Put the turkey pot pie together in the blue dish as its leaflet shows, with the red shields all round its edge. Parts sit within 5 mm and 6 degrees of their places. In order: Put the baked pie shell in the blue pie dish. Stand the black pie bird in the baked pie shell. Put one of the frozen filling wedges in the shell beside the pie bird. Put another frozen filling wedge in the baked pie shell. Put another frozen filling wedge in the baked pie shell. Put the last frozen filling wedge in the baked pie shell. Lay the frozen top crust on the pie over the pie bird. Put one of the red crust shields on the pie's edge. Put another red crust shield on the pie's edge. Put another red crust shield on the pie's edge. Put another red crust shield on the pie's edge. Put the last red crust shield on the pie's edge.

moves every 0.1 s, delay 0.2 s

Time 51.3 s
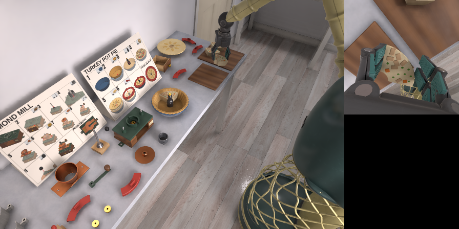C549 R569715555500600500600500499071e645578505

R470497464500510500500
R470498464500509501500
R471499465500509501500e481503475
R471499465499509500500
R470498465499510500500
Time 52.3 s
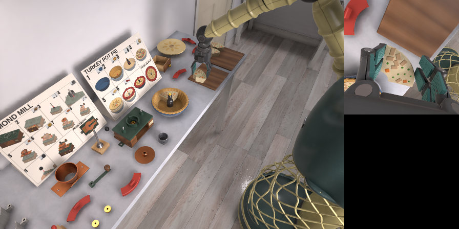C549 R537714515501600500593499463071e622583473

R472499466500509500500e494507504
R473498468499509500500e493508505
R476499471499508501500e493508504
R479499473500507501500e493507500
R482499475e493507500
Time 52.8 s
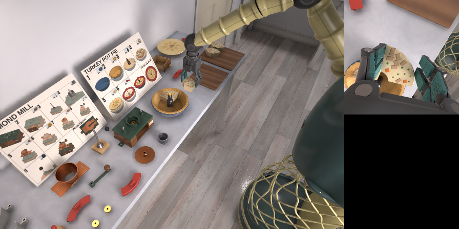C549 R522713497501600500585500448071e618587472

R484500477500502500500e493507503
R486501480
R488500483e495505502
R491500485e497505507
R493500490
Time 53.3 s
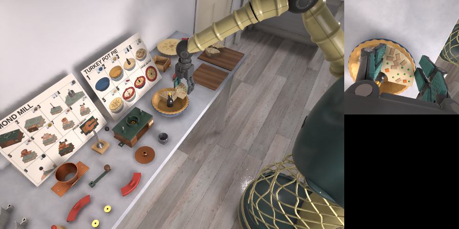C549 R514713485501600500583500444071e614590471

hold
R499499498
hold
hold
R500503500
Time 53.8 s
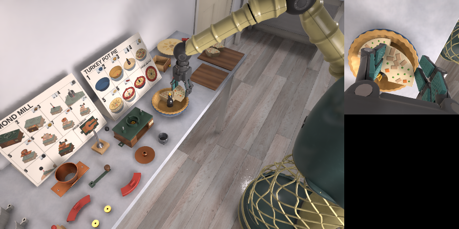C549 R512713482500600500583500444071e613592472

R500508500
R500511500e497505505
R500512500
R500512500
R500511499
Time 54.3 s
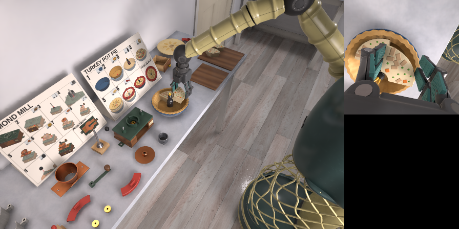C549 R512718482501600500583500444071e611594473

R500509499
R500507499
R500506499
R500504500
R500502500
